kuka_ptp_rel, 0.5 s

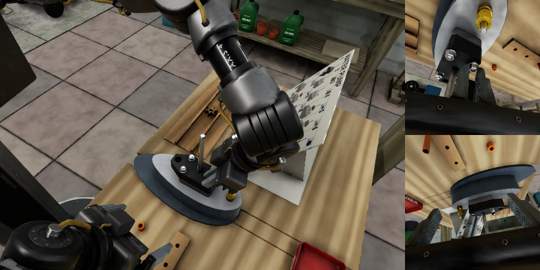R joints 61 22 -59 117 -82 -24 96, 465 -8 992, 17 56 -81, -96 29 0, 110. L joints 97 3 -134 57 -71 54 -33, 543 160 950, -47 -7 -88, 13 -99 0, 12. Torso joints 795. Base. Camera 602 -128 1468, -18 61 -77, 94 34 5

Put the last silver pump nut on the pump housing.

R: PTP_REL {A1 -0.02, A2 0.05, A3 0.03, A4 -0.04, A5 0.03, A6 0.04, A7 -0.09}
L: PTP_REL {A1 2.21, A2 -8.17, A3 -11.40, A4 0.11, A5 3.91, A6 3.62, A7 -15.57}
L: GRIP(0.0)
